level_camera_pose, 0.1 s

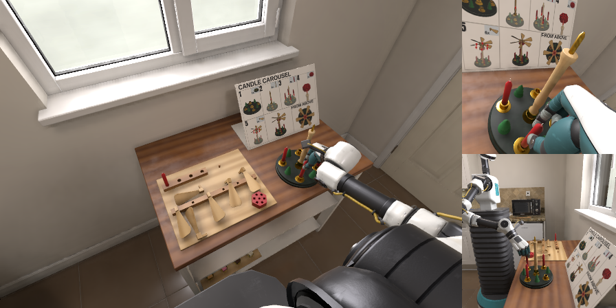R 280 661 528, -25 96 9, 30 -1 95, 3, tips 15 33 124, 16 56 126, 7 45 63, -10 43 56, -22 42 51. Base. Head -28 49. Camera 1560, 0 75 66, 100 0 0
R570665382475596509530499595003t500500500i500500500m500500500r500500500l500500500 B500500500 E500500

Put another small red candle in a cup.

R570666382475596509530499595000t501513496i502487496m500500501r500500501
